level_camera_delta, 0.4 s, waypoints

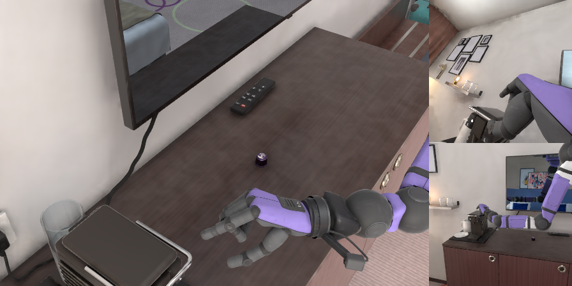R 11 585 428, -81 51 -28, -56 -82 12, 31, tips 15 13 122, 15 83 123, 7 36 87, -8 31 79, -18 32 70. Camera 1779, 0 66 75, 100 0 0

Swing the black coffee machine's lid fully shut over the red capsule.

R556454502500500500501t500500500i500500500m500500500r500500499l500501500
